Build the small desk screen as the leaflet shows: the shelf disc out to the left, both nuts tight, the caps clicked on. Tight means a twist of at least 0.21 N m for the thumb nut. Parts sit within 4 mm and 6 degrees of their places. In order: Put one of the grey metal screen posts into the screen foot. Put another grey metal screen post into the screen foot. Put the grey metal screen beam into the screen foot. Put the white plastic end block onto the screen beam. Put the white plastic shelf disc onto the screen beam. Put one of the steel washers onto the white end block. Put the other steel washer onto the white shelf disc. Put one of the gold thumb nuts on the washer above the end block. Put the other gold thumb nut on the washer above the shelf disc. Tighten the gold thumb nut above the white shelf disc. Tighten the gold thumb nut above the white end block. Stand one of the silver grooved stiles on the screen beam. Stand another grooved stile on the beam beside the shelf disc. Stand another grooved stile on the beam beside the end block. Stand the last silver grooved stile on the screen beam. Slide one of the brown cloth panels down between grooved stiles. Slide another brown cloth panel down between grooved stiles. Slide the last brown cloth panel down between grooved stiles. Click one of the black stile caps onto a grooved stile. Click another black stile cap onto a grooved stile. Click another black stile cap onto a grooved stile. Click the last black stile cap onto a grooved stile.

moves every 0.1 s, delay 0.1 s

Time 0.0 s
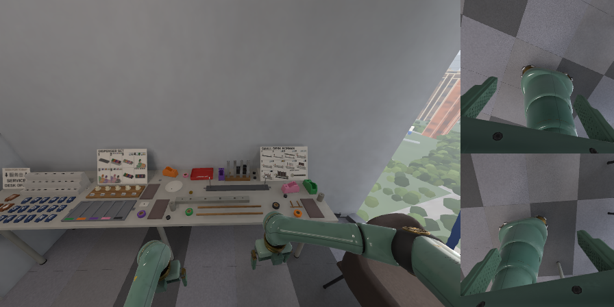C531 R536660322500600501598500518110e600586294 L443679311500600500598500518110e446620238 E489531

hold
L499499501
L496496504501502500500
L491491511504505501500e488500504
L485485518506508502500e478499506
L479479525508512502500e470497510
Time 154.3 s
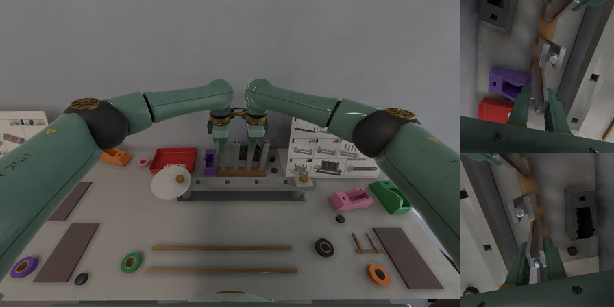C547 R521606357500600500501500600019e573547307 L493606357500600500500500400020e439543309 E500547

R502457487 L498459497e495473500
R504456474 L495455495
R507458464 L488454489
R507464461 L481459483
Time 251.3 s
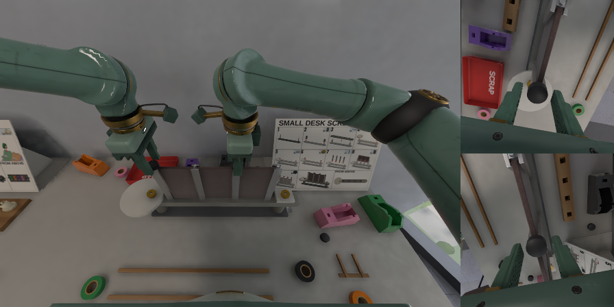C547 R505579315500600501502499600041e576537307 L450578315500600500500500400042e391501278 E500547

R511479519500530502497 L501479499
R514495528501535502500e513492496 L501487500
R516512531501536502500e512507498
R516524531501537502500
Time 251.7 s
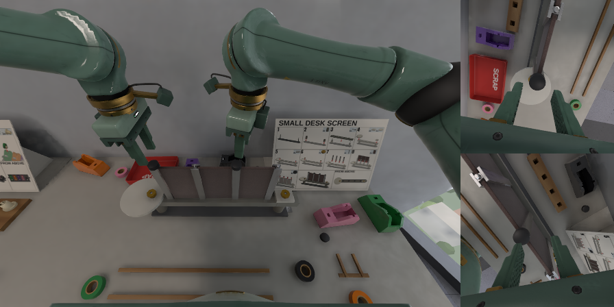C547 R508570322498600502540499592040e579528305 L450569315500600500499500400042e392496276 E500547

R515528529502536502500
R514531527503536502500
R514532525503536502500
R514533524503536501500
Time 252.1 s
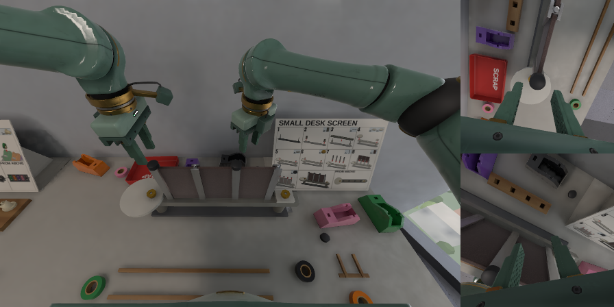C547 R515581334497600506580499559040e584533305 L450569315500600500499500400042e392496275 E500547

R513533524503536501500
R513534523504536500500
R513535522504536500500
R512536521504536500500
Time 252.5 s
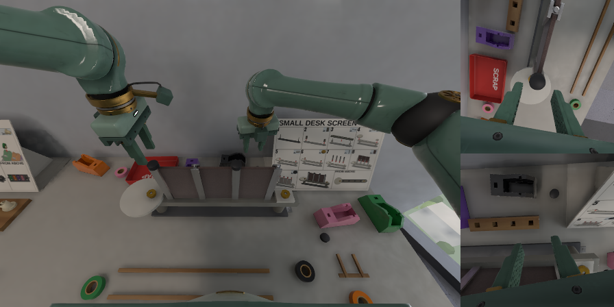C547 R520595345500599510599499511040e584538305 L450569315500600500499500400042e392496275 E500547

R512536521503536500500
R511536520503535499500
R511537519503535498500
R511538517503536498500
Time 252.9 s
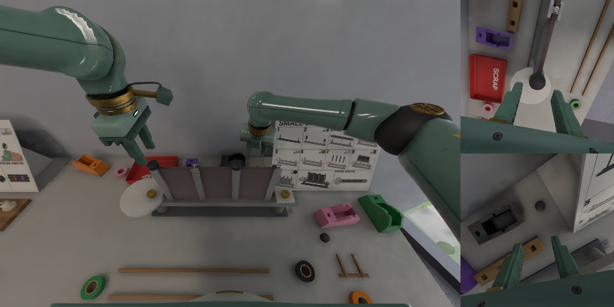C547 R525608353505599512594499466040e580544306 L450569315500600500499500400042e392496275 E500547

R510538516503536498500
R509538513503535498500
R507537511503533498500
R505530507502526498500
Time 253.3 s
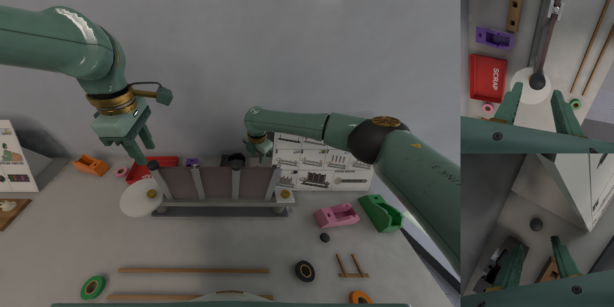C547 R530626360515598509560498420040e571552306 L450569315500600500499500400042e392496275 E500547

R503521504502519498500
R501511502501510499500
hold
hold
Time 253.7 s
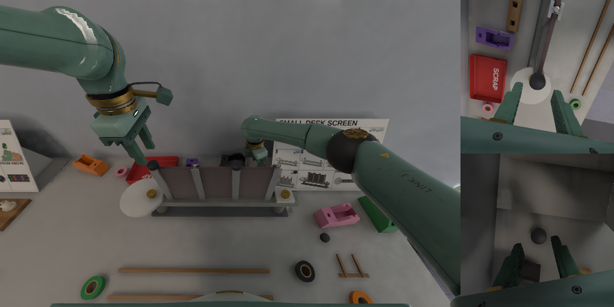C547 R532636363520598506534499406040e563558306 L450569315500600500499500400042e392496275 E500547

hold
hold
hold
R502507498
R504515497
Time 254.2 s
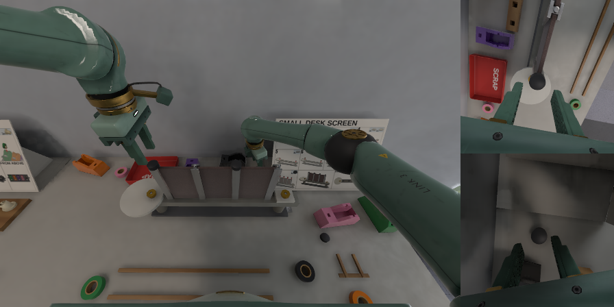C547 R532636363520598506534499406040e563558306 L450569315500600500499500400042e392496275 E500547

R504519497
R502517498
R500510499
hold
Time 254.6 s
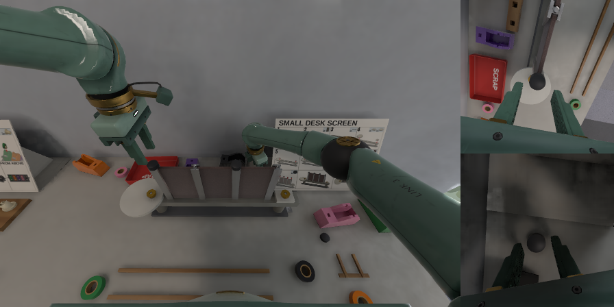C547 R533643362520598506534499406040e562562305 L450569315500600500499500400042e392496275 E500547

hold
hold
R500500500
R500503500
R500505499
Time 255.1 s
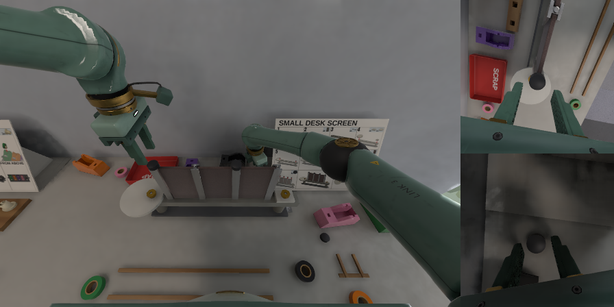C547 R533644362520598506534499406040e562563305 L450569315500600500499500400042e392496275 E500547

R500505499
R500505499
R500505500
R500504500
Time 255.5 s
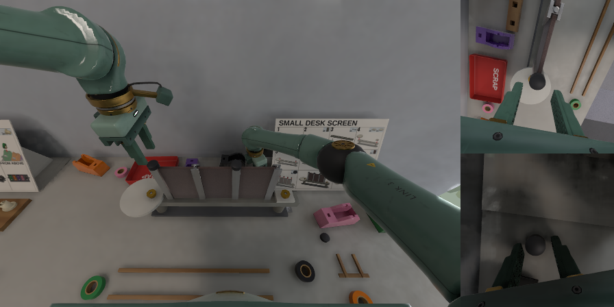C547 R533646362520598506534499406040e561564304 L450569315500600500499500400042e392496275 E500547

hold
hold
hold
R500499500501500500460
hold
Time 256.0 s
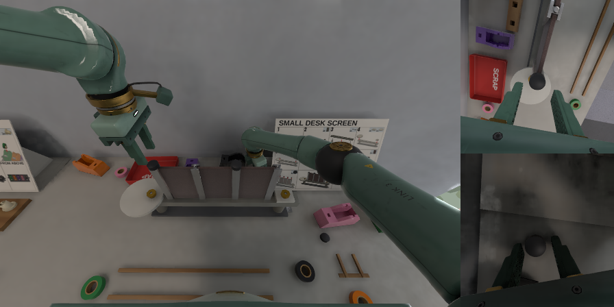C547 R533647362520598506534499406040e560565304 L450569315500600500499500400042e392496275 E500547

R500499499500500500500
hold
hold
R500500500
hold
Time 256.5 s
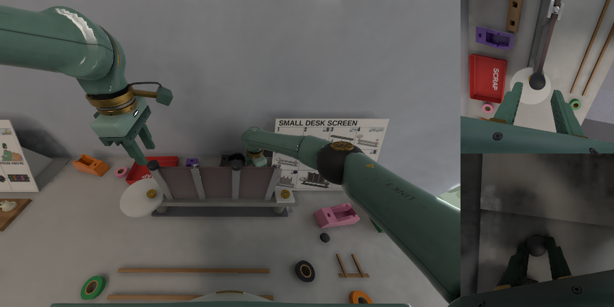C547 R533647362520598506534499406026e560565304 L450569315500600500499500400042e392496275 E500547

hold
hold
R497484499500497500500
R493468499500491500500
R489452498500482500500
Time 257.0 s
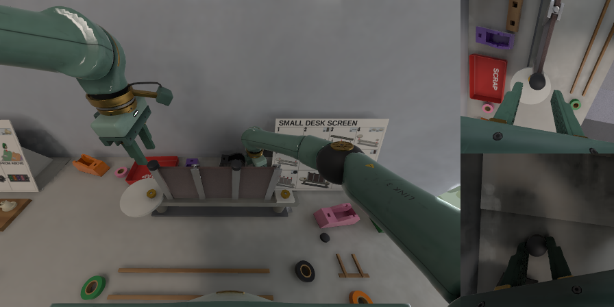C547 R532645362520598507535499406026e561564304 L450569315500600500499500400042e392496275 E500547

R487444496499474500500
R488438491499470500500
R491438486499469500500
R498440478499469500500
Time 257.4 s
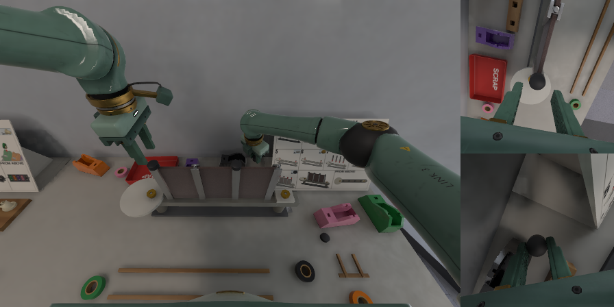C547 R527623360516598513564500423026e571552307 L450569315500600500499500400042e392496275 E500547

R505444471499468500500
R515451464499468500500
R523458460499468500500
R532467457499468500500
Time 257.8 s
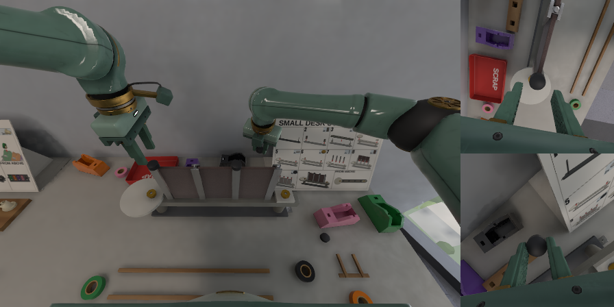C547 R528603351510598519589500454026e587539304 L450569315500600500499500400042e392496275 E500547

R538475456498469499500
R543483456498469499500
R547489457499468499500
R550496459499468500500
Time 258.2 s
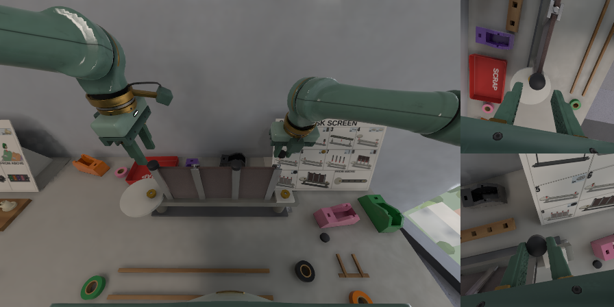C547 R544589332500598522600500503026e610536291 L450569315500600500499500400042e392496275 E500547

R551501461499468500500
R552505463499468500500
R553508464499469499500
R553513465499474499500
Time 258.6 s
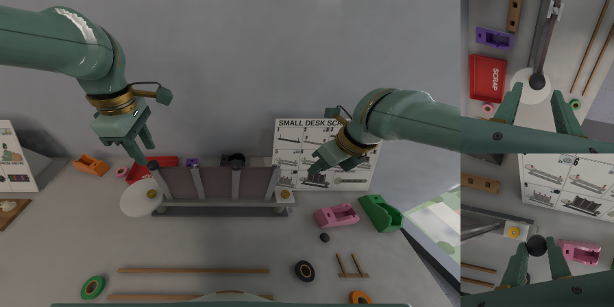C547 R564589316490598520588499547026e630540266 L450569315500600500499500400042e391496275 E500547

R551520466499481500500
R541531467500489500500
R525540469
R497542476
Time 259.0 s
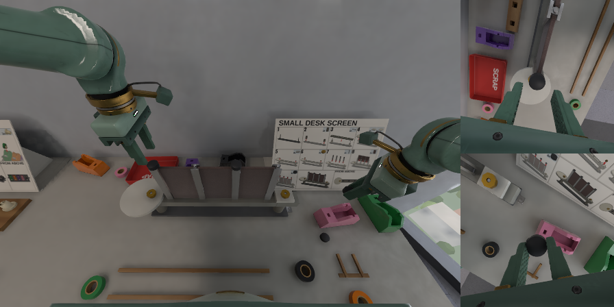C547 R583596304486598516572500569026e638540238 L450569315500600500499500400042e391496276 E500547

R474539483
R468529489
R473518494
R485508497
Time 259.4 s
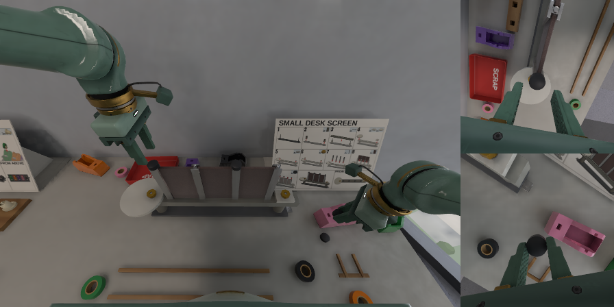C547 R578614294486598516571499570026e638542239 L450569315500600500499500400042e392496275 E500547

hold
hold
R500500500
hold
hold
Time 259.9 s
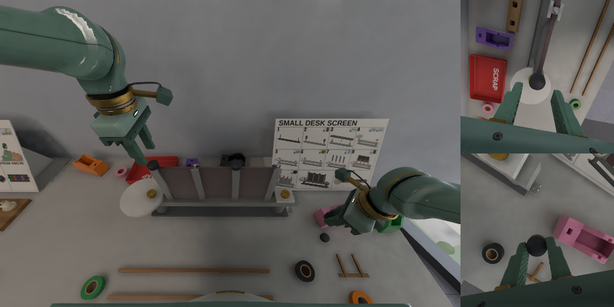C547 R574616294486598516571499570026e638544242 L450569315500600500499500400042e392496275 E500547

B499496500
B496489500
B494480500
B492473499
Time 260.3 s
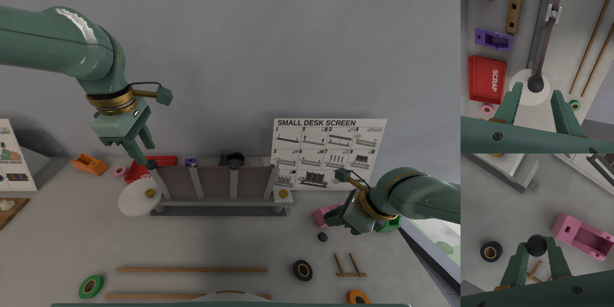C547 R575616294486598515571499570026e637544242 L450569315500600500499500400042e391496276 E500547

B490467499
B488461499
R500499499 B486457499
B485455499
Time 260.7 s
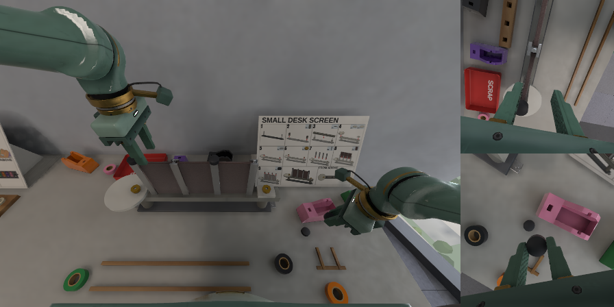C547 R575616294486598516571499570026e638544242 L450569315500600500499500400042e392496275 E500547

B486455499
B486455499
B487458499
B488462499
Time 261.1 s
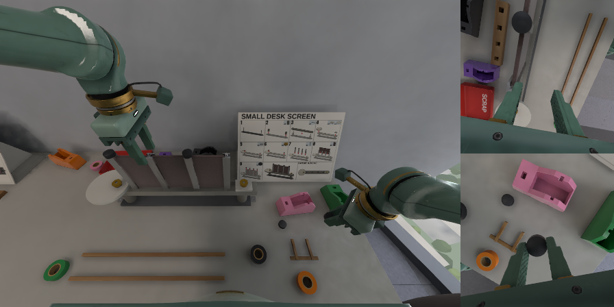C547 R574616294486598516571499570026e636544243 L450569315500600500499500400042e389496276 E500547

B490468499
B492475499
B495483500
B497491500
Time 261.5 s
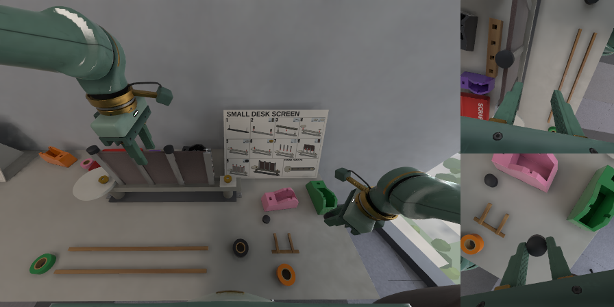C547 R574616294486598516571499570026e636544243 L450569315500600500499500400042e390496276 E500547

hold
hold
hold
hold
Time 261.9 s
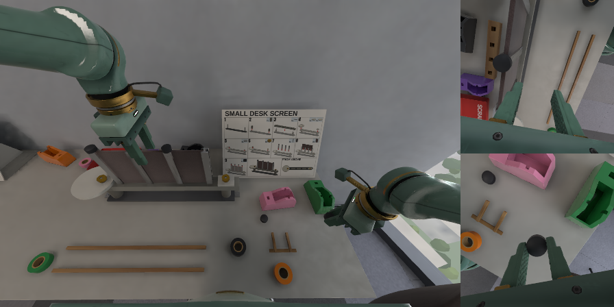C547 R574616294486598516571499570026e638544242 L450569315500600500499500400042e392496276 E500547

hold
B500503500
B500512500
B500523500
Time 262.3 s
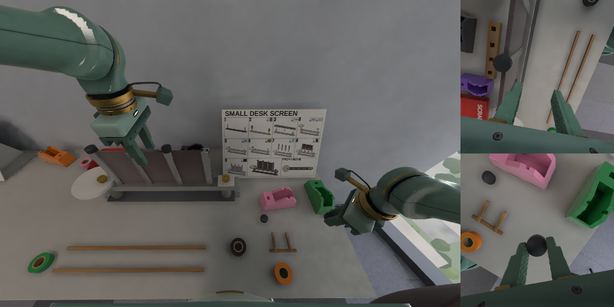C547 R574616294486598516571499570026e638544242 L450569315500600500499500400042e391496275 E500547

B500533501
B501541501
B501548501
B500554500
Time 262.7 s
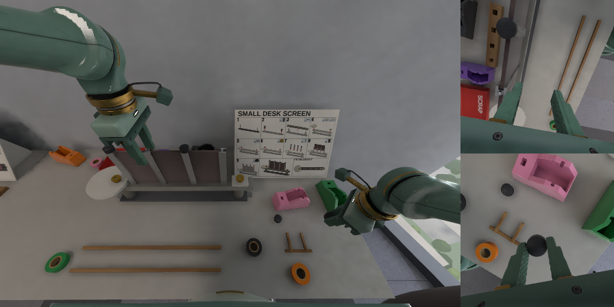C547 R574616294486598516571499570026e640544242 L450569315500600500499500400042e394496276 E500547

B500558500
B501558501
B501557501
B500553501
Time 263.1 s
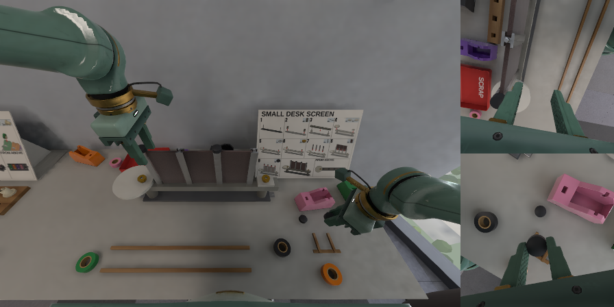C547 R574616294486598516571499570026e638544243 L450569315500600500499500400042e392496276 E500547

B500547500
B501539501
B501530501
B500519500
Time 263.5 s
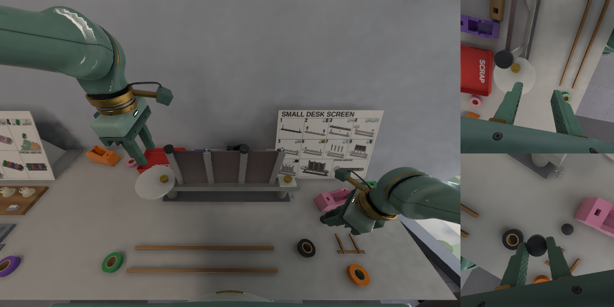C547 R575616294486598516571499570026e638544243 L450569315500600500499500400042e392496276 E500547

B500509500
hold
hold
hold
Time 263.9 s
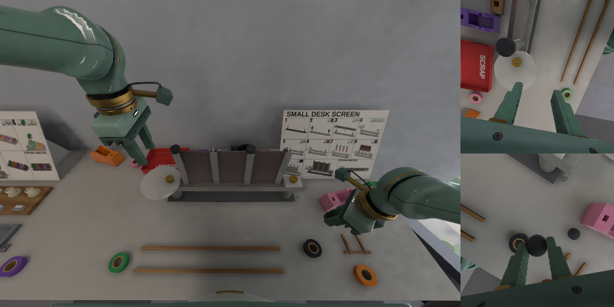C547 R574616294486598516571499570026e638544243 L450569315500600500499500400042e392496276 E500547

hold
hold
hold
hold
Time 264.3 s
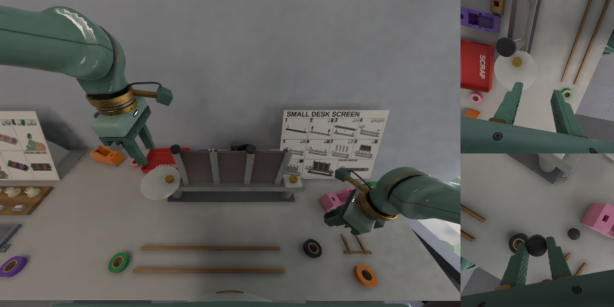C547 R574616294486598516571499570026e638544242 L450569315500600500499500400042e392496276 E500547

hold
hold
R487492504500496500500
R473484510500491500500
R462476514500487500500
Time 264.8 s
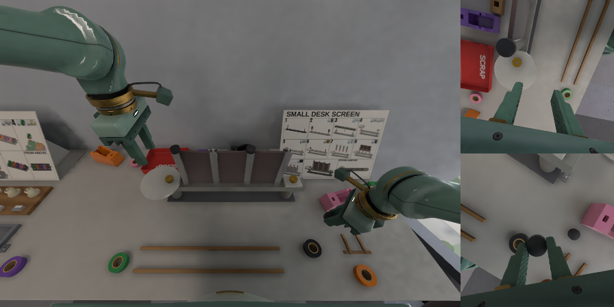C547 R574616294486598516571499571026e637545244 L450569315500600500499500400042e392496276 E500547

R458471516500486500500
R457468515500485500500
R457467515500485500500
R457466515500485500500
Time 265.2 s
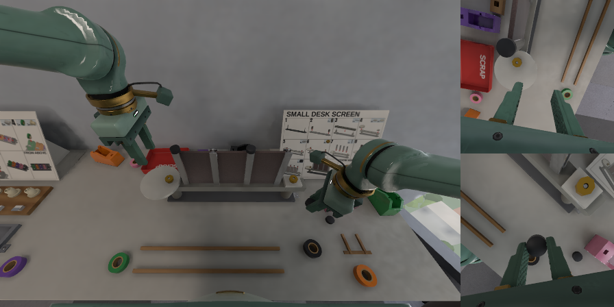C547 R556604301483598512555499584026e631547263 L450569315500600500499500400042e392496275 E500547

R457466516500485500500
R457467516500485500500
R457467516500485501500
R456468515500485501500
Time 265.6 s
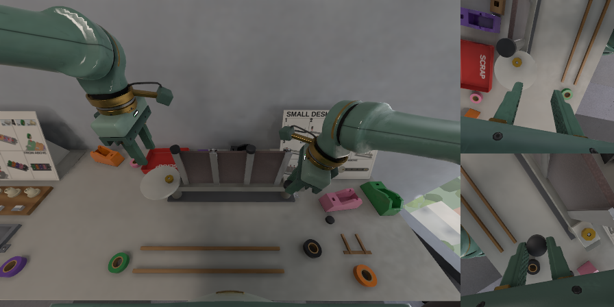C547 R538590307481598508535499594026e618542283 L450569315500600500499500400042e392496275 E500547

R456468516500485501500
R455469516500485500500
R455471516501485500500
R454473517501488500500
